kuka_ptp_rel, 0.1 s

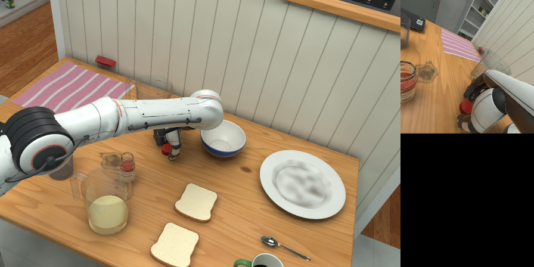R joints 77 57 51 14 85 -120, 358 -666 21, 0 0 -100, 99 11 0, 50, tips 21 31 176, 30 102 178, 6 102 178, -18 103 173, -39 106 155. Torso joints 380. Camera -394 -322 873, 63 -38 -68, -40 -91 14

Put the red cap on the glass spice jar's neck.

PTP_REL {A1 0.10, A2 0.06, A3 -0.31, A4 -0.18, A5 0.33, A6 -0.03}
GRIP(43.9)
SET_thumb({thumb_x 0.5, thumb_y 4.5, thumb_z -0.5})
SET_index({index_x 0.0, index_y -4.1, index_z 0.0})
SET_middle({middle_x 0.0, middle_y -6.0, middle_z -0.1})
SET_ring({ring_x 0.0, ring_y -6.1, ring_z 0.0})
SET_little({little_x -0.1, little_y -5.8, little_z 0.0})
